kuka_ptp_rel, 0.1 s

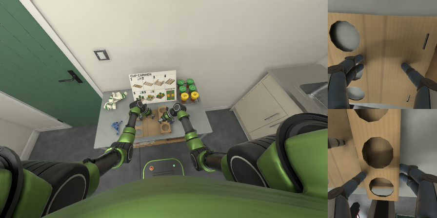R joints -9 3 84 47 -84 92, 469 -61 832, -1 13 -99, 4 -99 -13, 71, tips 0 -45 144, 12 44 146, -12 43 146. L joints -9 14 68 35 -79 92, 540 102 804, 1 10 -100, -1 -100 -10, 84, tips 0 51 146, 12 -50 147, -12 -50 147. Torso joints 727. Base. Head -6 60. Camera 96 -7 1716, 50 -5 -87, -10 -99 0

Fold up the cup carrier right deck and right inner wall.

R: PTP_REL {A1 -0.32, A2 0.06, A3 -0.11, A4 -0.62, A5 0.19, A6 0.33}
R: GRIP(56.2)
L: PTP_REL {A1 0.15, A2 -0.59, A3 2.24, A4 -0.15, A5 -1.45, A6 0.74}
L: GRIP(86.6)
